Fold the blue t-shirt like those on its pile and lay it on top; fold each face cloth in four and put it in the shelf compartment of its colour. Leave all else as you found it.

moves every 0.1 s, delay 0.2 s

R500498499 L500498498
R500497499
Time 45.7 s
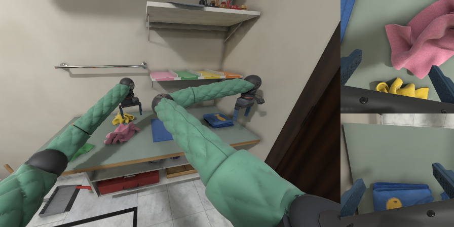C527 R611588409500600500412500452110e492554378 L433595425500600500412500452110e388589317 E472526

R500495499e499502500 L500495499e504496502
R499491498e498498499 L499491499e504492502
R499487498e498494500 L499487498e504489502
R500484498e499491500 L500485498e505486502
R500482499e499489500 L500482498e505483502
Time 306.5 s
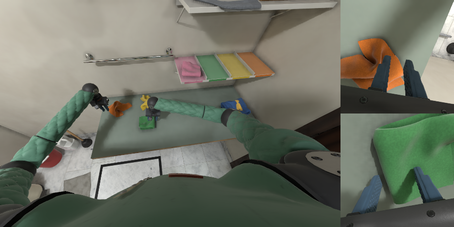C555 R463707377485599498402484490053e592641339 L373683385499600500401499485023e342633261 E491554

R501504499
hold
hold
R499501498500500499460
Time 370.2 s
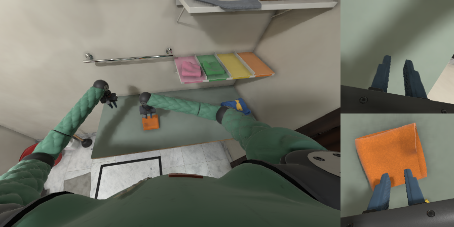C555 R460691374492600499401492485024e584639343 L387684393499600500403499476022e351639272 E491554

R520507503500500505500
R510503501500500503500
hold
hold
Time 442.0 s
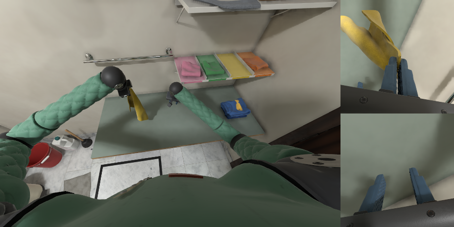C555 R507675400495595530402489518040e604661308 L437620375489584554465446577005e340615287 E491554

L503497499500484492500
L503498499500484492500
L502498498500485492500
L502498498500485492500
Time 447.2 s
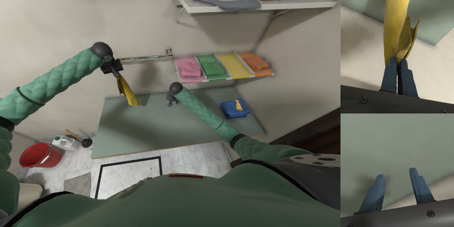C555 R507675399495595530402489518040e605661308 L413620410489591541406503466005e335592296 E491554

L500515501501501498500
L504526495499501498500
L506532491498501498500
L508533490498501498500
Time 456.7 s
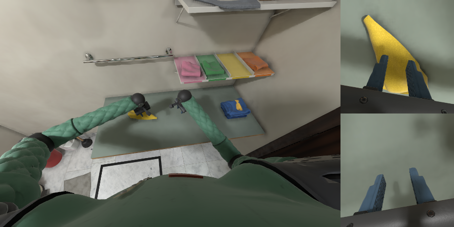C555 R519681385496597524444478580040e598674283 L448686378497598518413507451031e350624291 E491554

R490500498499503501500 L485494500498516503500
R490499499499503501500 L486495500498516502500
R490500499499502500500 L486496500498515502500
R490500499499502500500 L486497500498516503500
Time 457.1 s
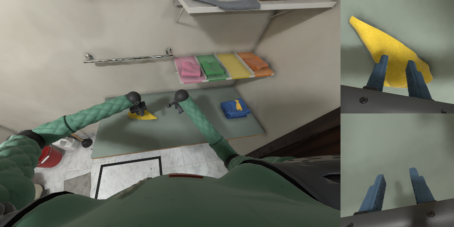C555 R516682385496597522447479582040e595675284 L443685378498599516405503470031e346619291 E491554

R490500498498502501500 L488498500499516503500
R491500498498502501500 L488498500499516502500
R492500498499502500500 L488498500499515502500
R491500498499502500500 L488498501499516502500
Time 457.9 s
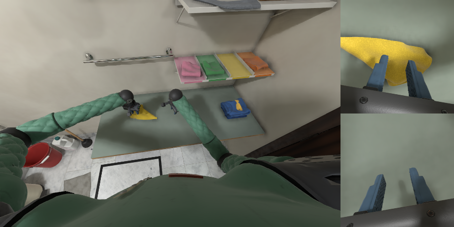C555 R507683385497598519452482586040e585677286 L431684379498599513402496518031e338609289 E491554

R490501499 L490499502499516501500
R490501499499502500500 L490499502499516501500
R491501498499502500500 L490500501499516502500
R491500498499502500500 L489500502500516502500
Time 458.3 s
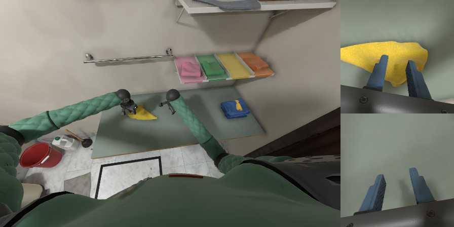C555 R503684385497598518454483587040e582677286 L426684380500599512408495538031e337606289 E491554

R492501498499502500500 L489499503500516502500
R491501498499502501500e491500507 L490499503499516502500
R491501499499502501500e491500507 L491499503499516502500
R491500499 L490500504499516502500
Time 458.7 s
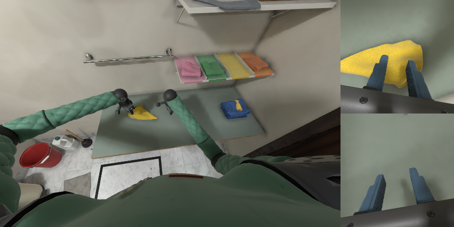C555 R499685384498599516457485589040e577678286 L422685381500599512419493558031e335603288 E491554

R491500498499502500500 L490500504499516502500
R491501498499502500500 L490500503499516502500
R491502498499502500500 L490501503499516502500
R491502499499502500500 L490501503499516501500e500493505
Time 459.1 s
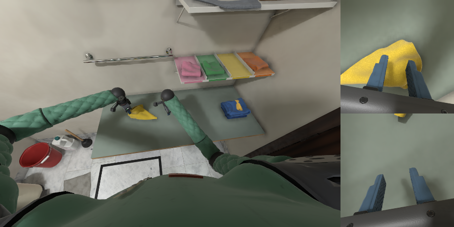C555 R495686384498599514459486590040e574678287 L417685383500600510435492576031e334600288 E491554

R490501499499502500500 L490501504500516501500
R490501499499502501500 L489501505500516502500
R491502499499501501500 L490502504499515502500
R491502498499501500500 L490502504499516502500
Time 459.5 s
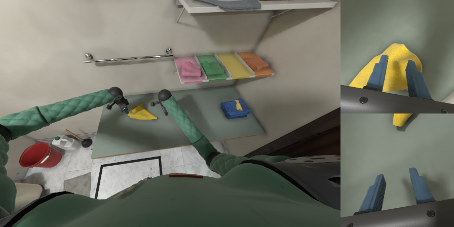C555 R490687384498599513462487592040e569678287 L412687385500600509457492590031e332596289 E491554

R491502498499502500500 L491502503499515502500
R491501498499502500500 L492503503500513501500
R494501499 L494502502500510501500
R497500499499501500500 L496501501500507501500
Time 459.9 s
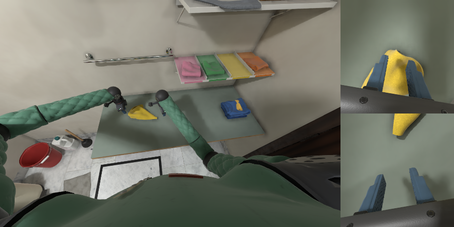C555 R486688383498599511464489593040e565678287 L408688387500600508478492597031e332595289 E491554

L499499501500504501500
R500498499
hold
hold
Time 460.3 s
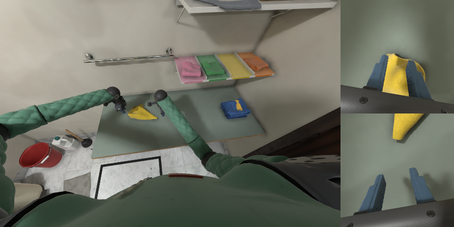C555 R485689383498599510465490593040e563678287 L406689388499600508484492598031e332595289 E491554

R501499499
hold
R502499499
R503499499 L502498499
R503499499
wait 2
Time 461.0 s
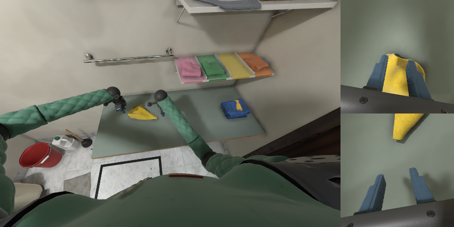C555 R485689383498599510465490593040e564678287 L407689388499600508484492598031e332595289 E491554

L502499500500496500516
L502499501500492499500
L503499502499488499500
L503499502499485499500
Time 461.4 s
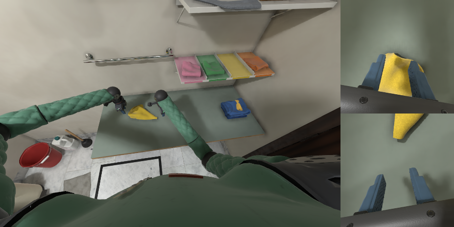C555 R485689383498599510465490593040e564678287 L407689388499600508479493597047e333596290 E491554

L505500502499483499500
L504500502499483499500e506505506
L504500502500484499500e506505506
L503501502500484499500e506506505
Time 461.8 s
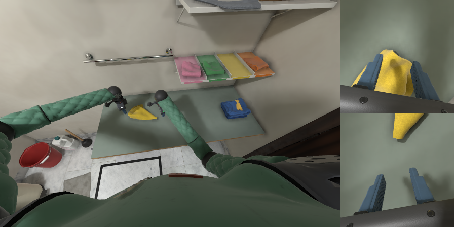C555 R485689383498599510465490593040e564678287 L408690389500600506460494591047e334597290 E491554

L504501502499483499500
L504500502499483499500
L505501502499484499500
L504501502500483499500
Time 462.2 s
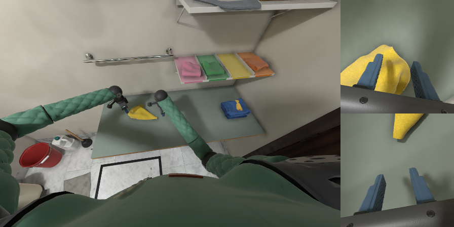C555 R485689383498599510465490593040e564678287 L409691390500600505439496579047e335599291 E491554

L504501502500483499500
L504501501499483498500
L505502501499484498500
L504502501499484499500
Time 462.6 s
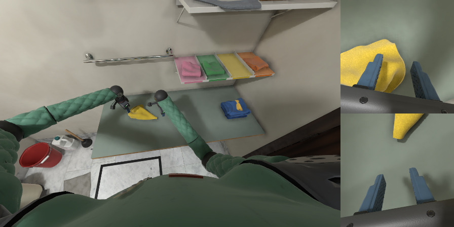C555 R485689383498599510465490593040e564678287 L410692391501600504421498562047e337602292 E491554

L505503501499484499500
L505503501498484499500e508506507
L505503501498483499500
L504503502499483499500
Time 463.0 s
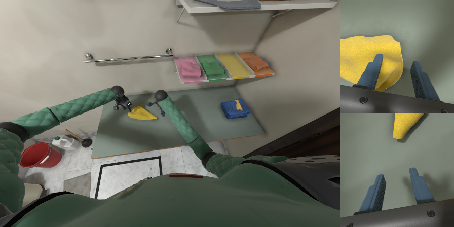C555 R485689383498599510465490593040e564678287 L412693392502600503409501542047e339605292 E491554

L504504501499484499500
L504503501499484499500
L504503500499485499500
L504504500499486499500
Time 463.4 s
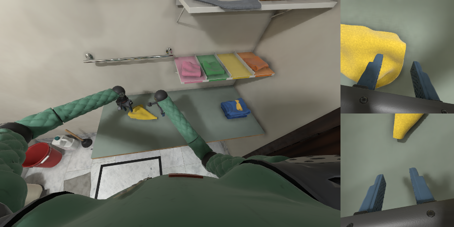C555 R485689383498599510465490593040e564678287 L413695393503600501402503519047e340607293 E491554

L503503500499489499500
L503502499500492499500
L502500499500496500500
hold
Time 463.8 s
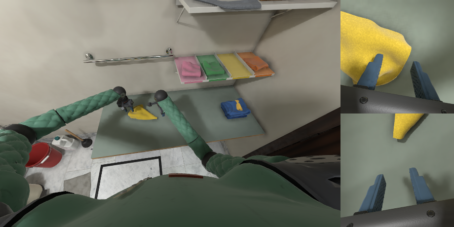C555 R485689383498599510465490593040e564678287 L414698393505600500400505499047e342610293 E491554

hold
hold
L499502496
L498506493500501500500
L498510491
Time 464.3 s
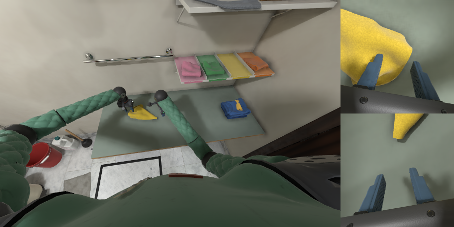C555 R485689383498599510465490593040e564678287 L415698393505600500400505498047e342610293 E491554

L499513492500501500500
L499515494500501500500e504505502
L500515497
L501513500
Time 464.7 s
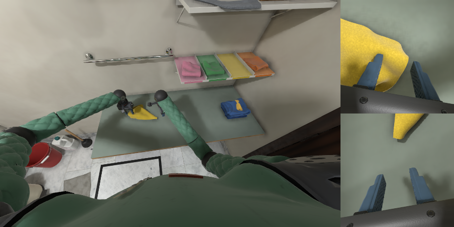C555 R485689383498599510465490593040e564678287 L413704390505600500400505500047e342612291 E491554

L501512499
L500509499
L501507499
hold
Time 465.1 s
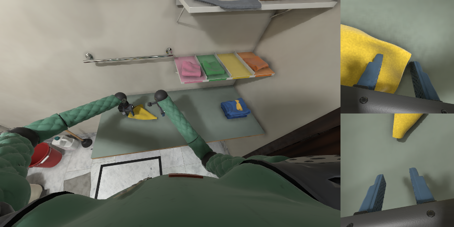C555 R485689383498599510465490593040e563678287 L413709390505600500400505500047e343613291 E491554

L501504498
hold
hold
L500502498500500501492
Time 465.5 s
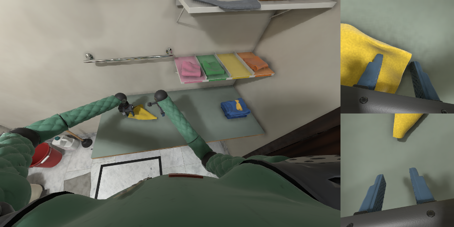C555 R485689383498599510465490593040e563678288 L413710391506600500400506500047e343614291 E491554

L500500499
L500500499500500502492
hold
L499501498500500501492
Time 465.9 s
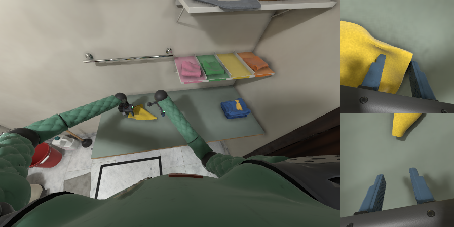C555 R485689383498599510465490593040e563678288 L413709391506600500400506500035e343614291 E491554

hold
L499501498500500501492
hold
L499501499500500502492
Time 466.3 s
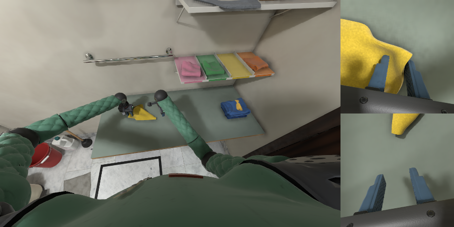C555 R485689383498599510465490593040e563678288 L413709391506600500400506501020e343614291 E491554

hold
L499501498500500501494
hold
L499501498500500501497
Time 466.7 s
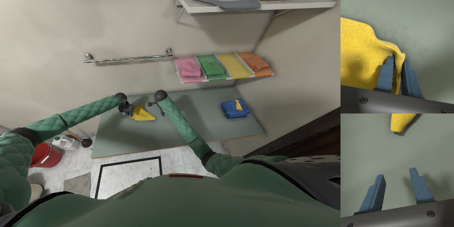C555 R485689383498599510465490593040e563678288 L413709391506600500400506501007e343614291 E491554

hold
hold
L498494498500501501500
L497486498500504502497
